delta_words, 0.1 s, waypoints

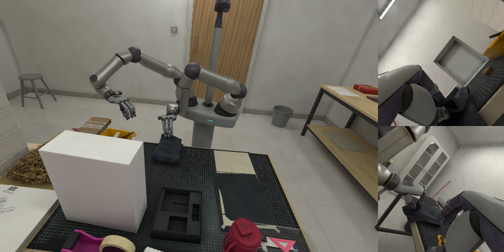R -303 534 984, 46 83 -33, 67 -56 -49, 52, tips 17 17 137, 26 86 138, 6 86 138, -15 86 134. L -81 597 900, 12 61 -78, 20 76 62, 0, tips 16 -39 137, 23 -54 138, 5 -55 139, -12 -52 134. Camera 654, 4 50 86, 100 -7 0

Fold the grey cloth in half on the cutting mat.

R right 0 tipaway 0 close 1t500500499i500500500m500500500r500500500 L down 8 away 7 tipaway 1t506461482i498523489m500512493r500500500
